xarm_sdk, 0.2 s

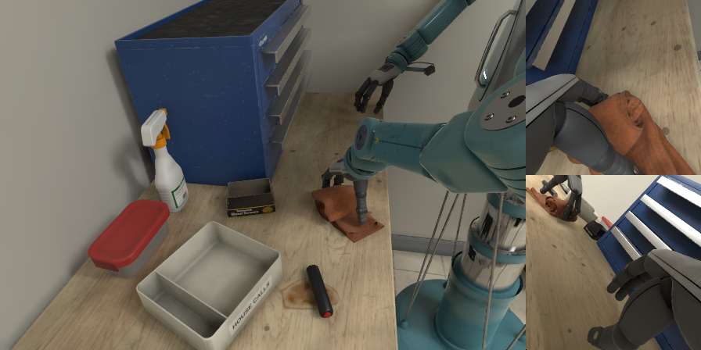R 405 -94 62, 15 36 -92, 36 85 39, 51, tips 15 14 124, 21 79 125, 4 79 125. L 306 298 26, -3 6 -100, -84 53 6, 95, tips 15 8 124, 21 -102 126, 4 -102 126. Base. Camera 95 837 512, 51 -64 -57, -82 -57 -9
right.set_servo_cartesian([405.1, -93.9, 61.6, 157.1, 0.1, 156.8])
right.set_gripper_position(448)
right.move_thumb(15.2, 13.8, 123.9)
right.move_index(20.8, 79.4, 125.4)
right.move_middle(4.0, 79.3, 125.5)
left.set_servo_cartesian([305.8, 298.1, 26.3, 176.5, 1.9, -122.4])
left.set_gripper_position(843)
left.move_thumb(14.9, 8.4, 124.2)
left.move_index(21.5, -101.8, 125.5)
left.move_middle(3.8, -101.6, 125.7)
base.move(0.0, 0.0, 0.0)

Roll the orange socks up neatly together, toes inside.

right.move_thumb(15.3, 13.1, 123.9)
right.move_index(20.7, 79.3, 126.1)
right.move_middle(3.9, 79.5, 125.5)
left.set_servo_cartesian([305.1, 298.6, 25.8, 177.1, 3.1, -122.4])
left.move_thumb(15.6, 7.8, 124.8)
left.move_index(21.4, -101.5, 125.9)
left.move_middle(3.9, -101.7, 125.7)
base.move(0.1, 0.1, 0.0)
